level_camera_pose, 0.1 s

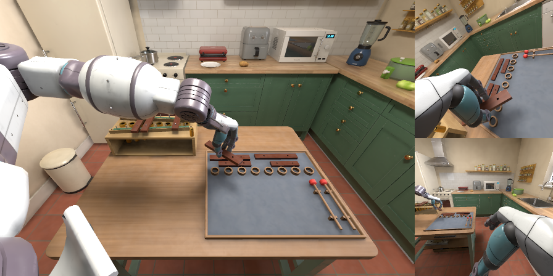R 585 218 -250, -47 83 30, 33 -16 93, 119, tips 21 -13 152, 30 130 154, 6 130 155. L 58 402 450, 0 100 0, -67 0 -75, 24, tips 22 -35 154, 34 -79 155, 9 -79 155. Base. Head 40 38. Camera 1370, 0 61 79, 100 0 0
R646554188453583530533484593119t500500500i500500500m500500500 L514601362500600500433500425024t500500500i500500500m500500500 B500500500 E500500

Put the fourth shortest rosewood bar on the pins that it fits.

R646554188453583530533485593119 L503597372500600500425500434009t501490498i499506498m500505498
